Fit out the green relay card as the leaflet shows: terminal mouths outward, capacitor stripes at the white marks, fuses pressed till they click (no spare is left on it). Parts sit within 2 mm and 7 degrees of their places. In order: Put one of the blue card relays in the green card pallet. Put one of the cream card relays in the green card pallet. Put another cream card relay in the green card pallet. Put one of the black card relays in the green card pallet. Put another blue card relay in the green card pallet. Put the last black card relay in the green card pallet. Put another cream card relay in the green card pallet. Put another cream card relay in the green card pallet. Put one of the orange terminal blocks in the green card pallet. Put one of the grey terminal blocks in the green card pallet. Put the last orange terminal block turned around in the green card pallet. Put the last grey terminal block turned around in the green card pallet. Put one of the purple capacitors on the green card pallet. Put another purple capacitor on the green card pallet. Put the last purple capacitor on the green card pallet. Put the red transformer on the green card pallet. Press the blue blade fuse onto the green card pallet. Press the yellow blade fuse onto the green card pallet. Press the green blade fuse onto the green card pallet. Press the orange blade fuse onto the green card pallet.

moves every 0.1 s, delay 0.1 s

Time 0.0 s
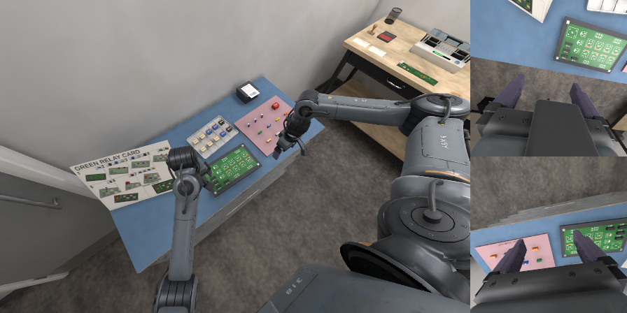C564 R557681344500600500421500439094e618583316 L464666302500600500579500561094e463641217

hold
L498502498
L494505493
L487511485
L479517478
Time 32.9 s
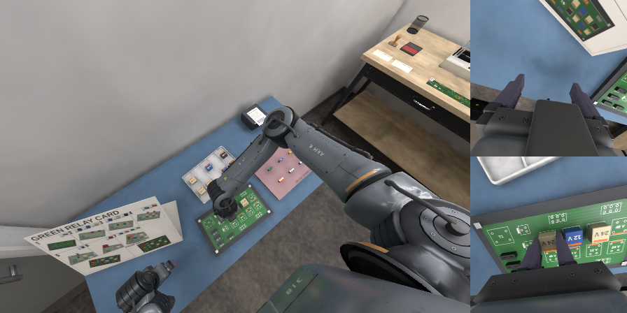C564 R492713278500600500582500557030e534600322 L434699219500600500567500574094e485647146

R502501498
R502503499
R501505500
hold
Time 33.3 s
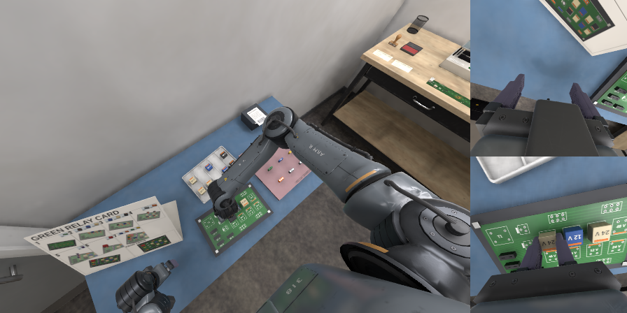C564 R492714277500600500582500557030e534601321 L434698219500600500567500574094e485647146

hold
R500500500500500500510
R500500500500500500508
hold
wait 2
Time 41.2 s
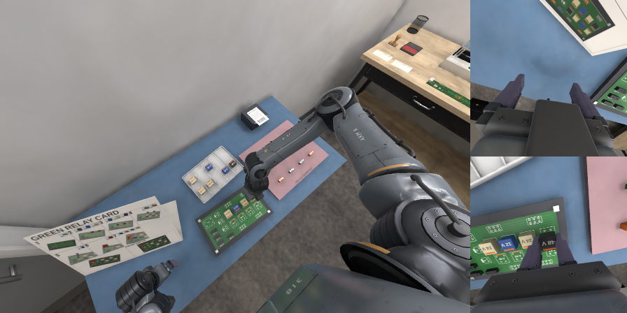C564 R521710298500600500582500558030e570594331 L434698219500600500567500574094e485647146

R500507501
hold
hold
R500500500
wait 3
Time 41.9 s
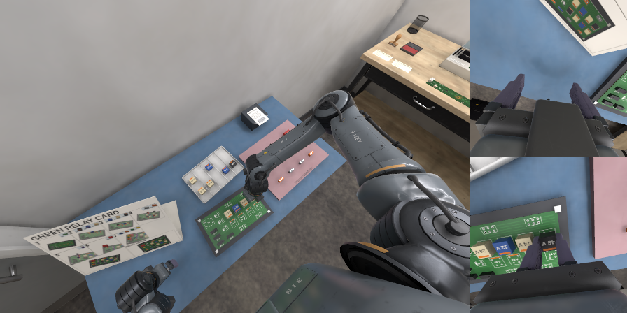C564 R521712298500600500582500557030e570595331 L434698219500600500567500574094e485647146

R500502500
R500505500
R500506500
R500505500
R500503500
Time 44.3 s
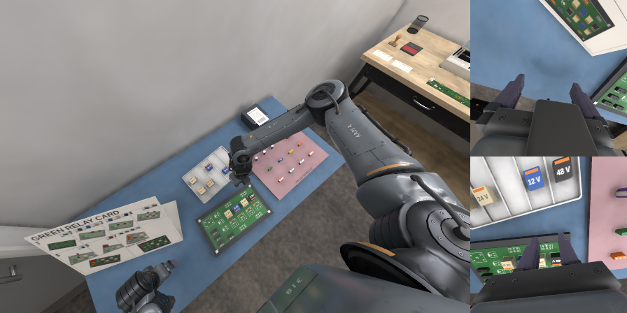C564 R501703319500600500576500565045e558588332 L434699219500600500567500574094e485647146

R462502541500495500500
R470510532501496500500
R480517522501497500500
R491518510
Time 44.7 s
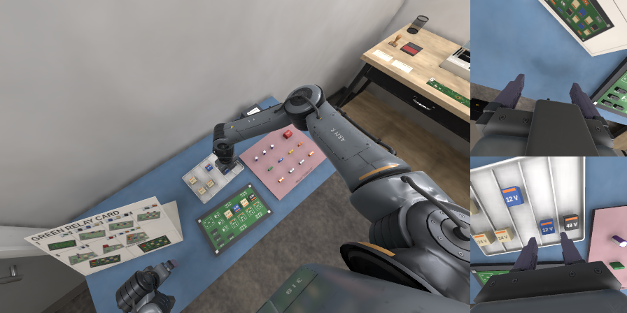C564 R488708333500600500572500570046e545591329 L434699219500600500567500574094e485647146

R497514503
R500508501
hold
hold
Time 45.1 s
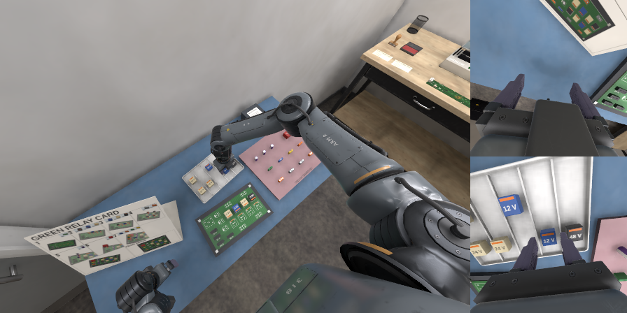C564 R487711334500600500572500570046e543594327 L434699219500600500567500574094e485647146

hold
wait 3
R500503500
R500506500
R500509499
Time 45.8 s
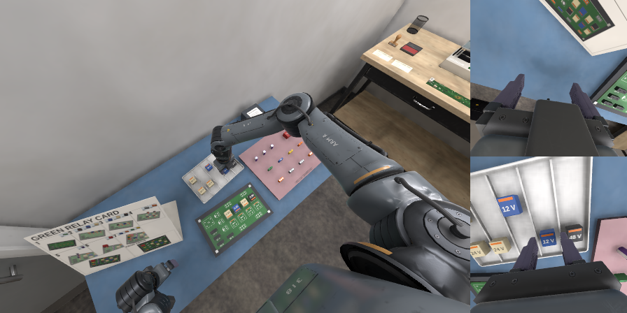C564 R487713334500600500572500570046e543595327 L434699219500600500567500574094e485647146

R500510499
R500509499
R500507499
hold
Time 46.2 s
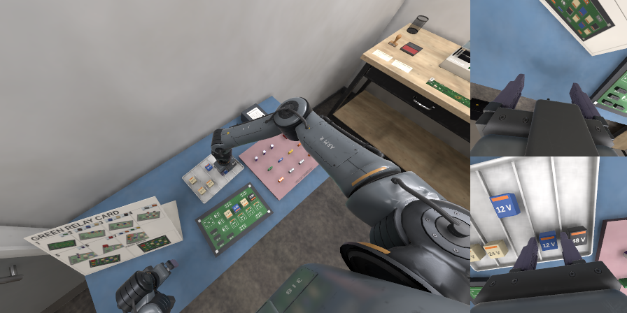C564 R487717334500600500572500570046e542597326 L434699219500600500567500574094e485647146

R500501500
R500500500500500501475
hold
hold
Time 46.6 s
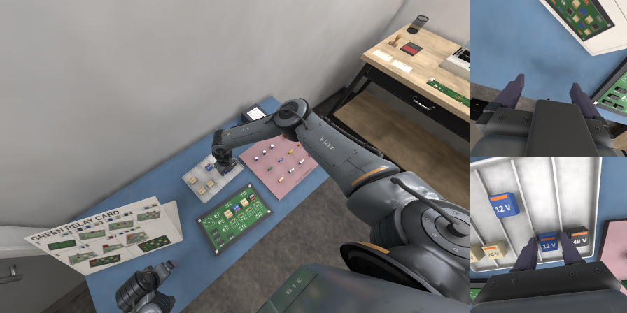C564 R487717334500600500572500570046e542597326 L434699219500600500567500574094e485647146

hold
hold
hold
hold
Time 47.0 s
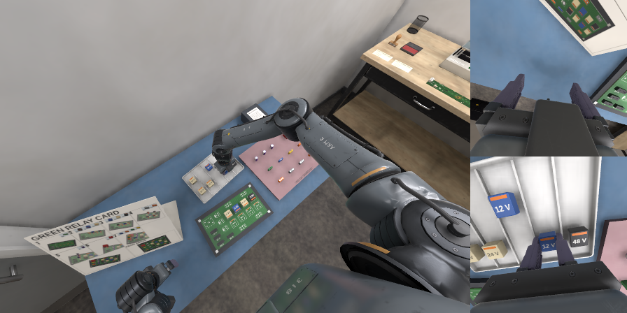C564 R487717334500600500572500570030e542597326 L434699219500600500567500574094e485647146

hold
R500493500
R500485500
R502473497e508481509
R507466489500501499500e514476511
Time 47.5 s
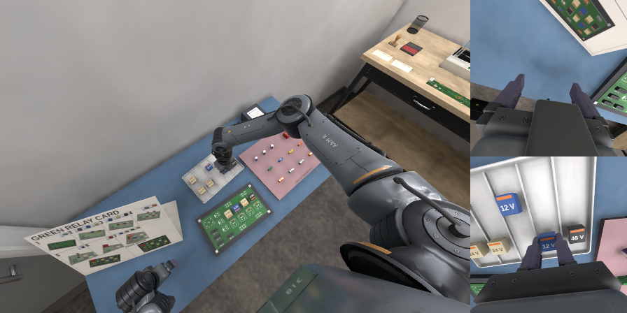C564 R488710333499600500572500570030e545593328 L434699219500600500567500574094e485647146

R518474471500503499500e523484510
R528487453499504500500e528493508
R533496443499505500500
R533499443500505500500
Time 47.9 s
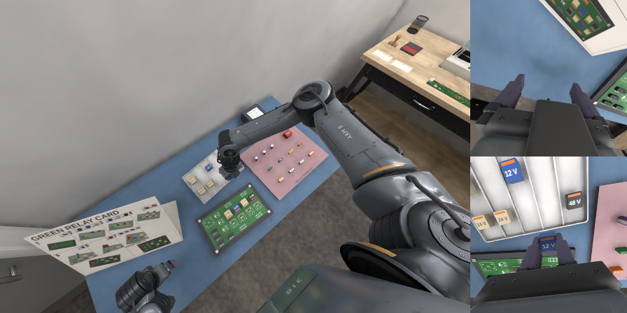C564 R498702315499600500576500565030e556588332 L434699219500600500567500574094e485647146

R532500444500505500500
R532501445499505500500
R530503448499504499500e505512497
R526505455500503499500e500512497
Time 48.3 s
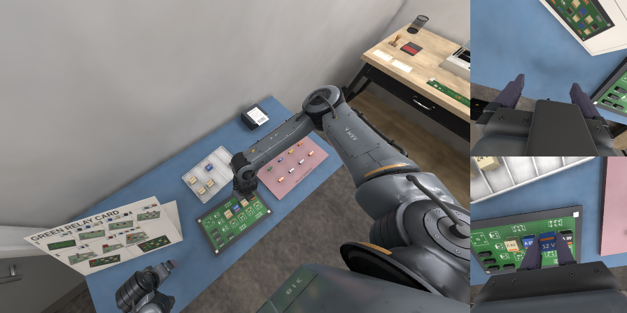C564 R513703291500600500580500560030e561593331 L434698219500600500567500574094e485647146

R518513468500502500500e499515495
R511521481500502500500
R505520492
R501515498
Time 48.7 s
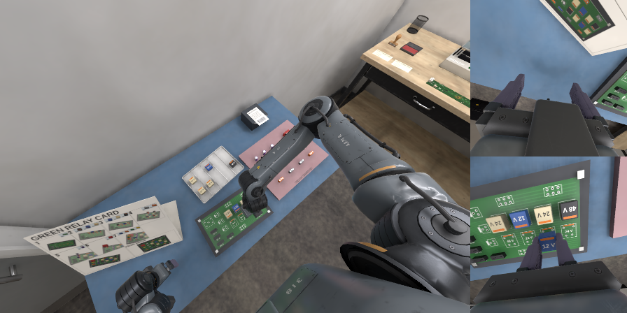C564 R518710281500600500582500558030e561600329 L434698219500600500567500574094e485647146

R500508501
hold
R500500500
hold
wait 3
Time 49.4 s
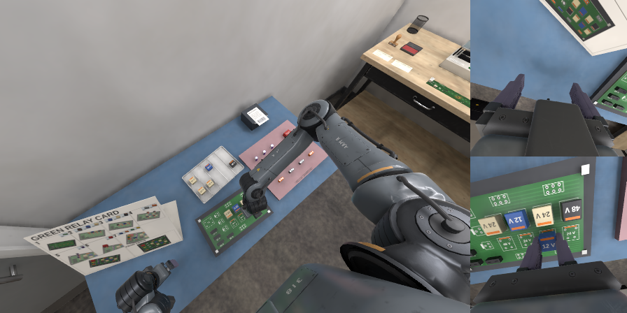C564 R518712281500600500582500558030e561601328 L434698219500600500567500574094e485647146

R500502500
R500505500
R500506500
R500505500
hold
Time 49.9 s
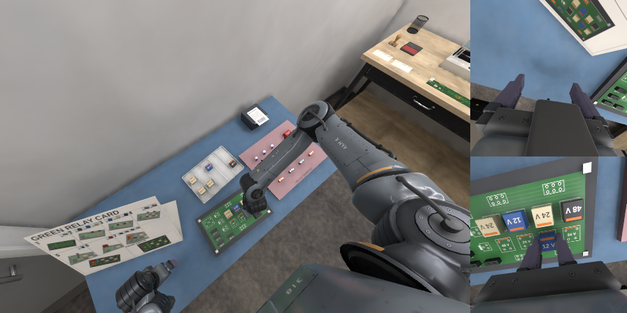C564 R518714281500600500582500557030e561603328 L434698219500600500567500574094e485647146

hold
R500501501500500500510
R500501501500500500508
hold
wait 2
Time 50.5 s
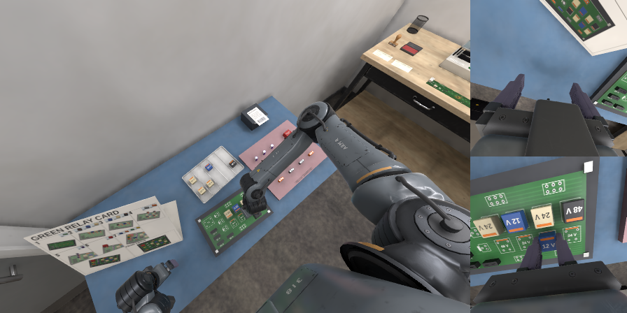C564 R518714281500600500582500557032e561603328 L434699219500600500567500574094e485647146

hold
hold
hold
R500493499
R500486501
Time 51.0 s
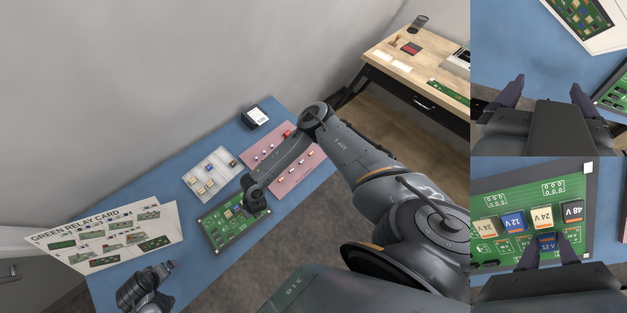C564 R518714281500600500582500557038e561602328 L434698219500600500567500574094e485647146

R497477508500499500500
R494472517
R488481535500498500500
R483493552500496499508e506479508
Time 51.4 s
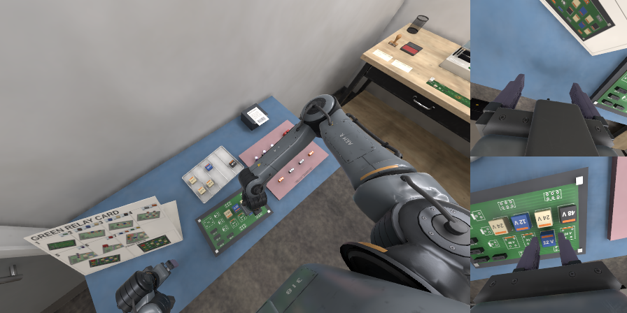C564 R516704287499600500581500559038e564594331 L434698219500600500567500574094e485647146

R480498559499495500500e500482505
R479500560500496500500
R481500560500496500500
R481500559500495500500
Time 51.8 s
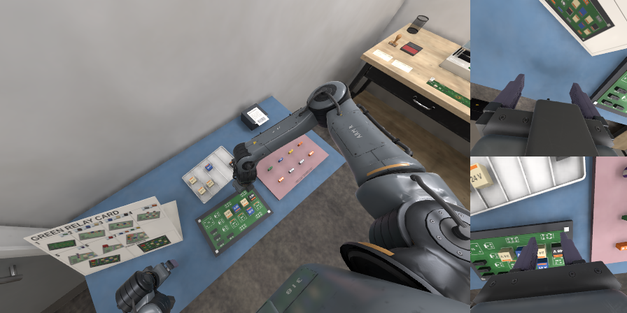C564 R507703313500600500577500564046e563588333 L434698220500600500567500574094e485647146

R481500558500496500500
R481502554500496500500
R485509542
R490517529501498500500
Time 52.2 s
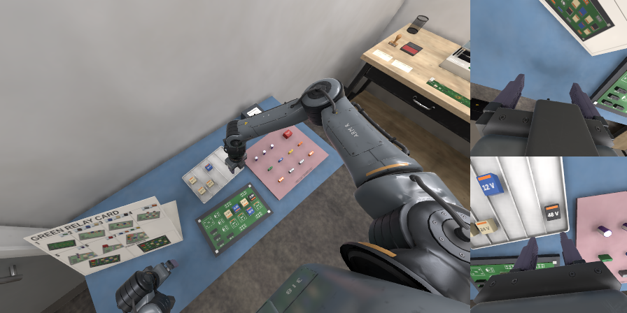C564 R499704338500600499573500569046e555588332 L434698220500600500567500574094e485647146

R495518514
R498514505
R500508501
hold
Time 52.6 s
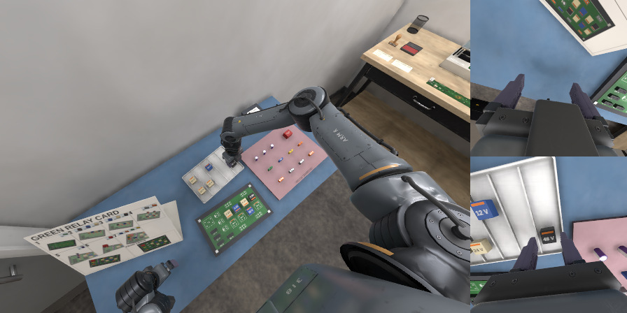C564 R497711343500600500572500570046e551592330 L434698219500600500567500574094e485647146

R501500500
Re499497501
hold
hold
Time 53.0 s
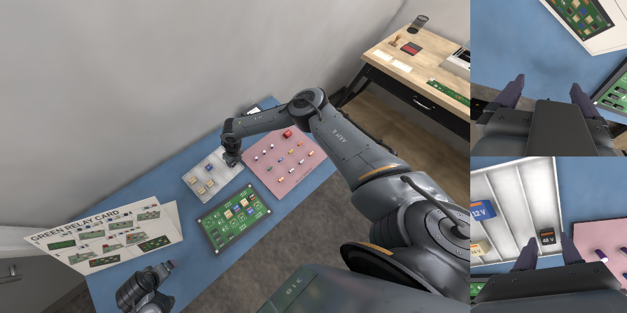C564 R497711343500600500572500570046e550592330 L434698219500600500567500574094e485647146

hold
hold
R500503500
R499506500
R499509499
